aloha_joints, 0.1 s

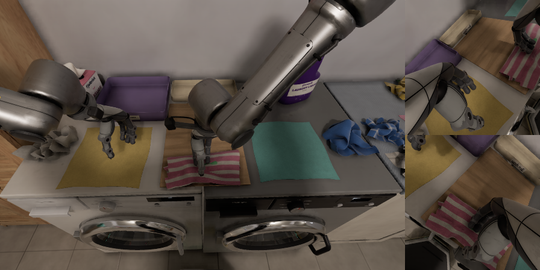R joints 117 32 -123 131 73 -40 118, 439 10 65, -48 0 -88, 87 10 -47, 39, tips 14 23 134, 25 78 135, 6 78 135, -11 80 131. L joints 118 77 -139 142 57 -34 78, 473 231 112, -29 0 -96, -90 34 28, 59, tips 12 -13 135, 25 -88 136, 6 -89 135, -11 -89 131. Torso joints 706. Base. Head 0 49. Camera 133 2 551, 66 0 -75, 0 -100 0
[2.052, 1.341, -2.424, 2.474, 0.990, -0.596, 1.366, 0.57, 0.012, -0.013, 0.135, 0.025, -0.088, 0.136, 0.006, -0.089, 0.135, -0.011, -0.089, 0.131, 2.043, 0.565, -2.139, 2.290, 1.283, -0.696, 2.066, 0.37, 0.014, 0.023, 0.134, 0.025, 0.078, 0.135, 0.006, 0.078, 0.135, -0.011, 0.080, 0.131, 0.706, 0.000, 0.000, 0.000, 0.000, 0.851]

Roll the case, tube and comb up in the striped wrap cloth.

[2.052, 1.341, -2.424, 2.473, 0.991, -0.595, 1.365, 0.57, 0.012, -0.013, 0.134, 0.025, -0.089, 0.136, 0.006, -0.089, 0.135, -0.011, -0.089, 0.131, 2.044, 0.566, -2.137, 2.290, 1.290, -0.696, 2.062, 0.38, 0.014, 0.023, 0.134, 0.025, 0.079, 0.135, 0.006, 0.079, 0.135, -0.011, 0.079, 0.131, 0.706, 0.000, 0.000, 0.000, 0.001, 0.852]
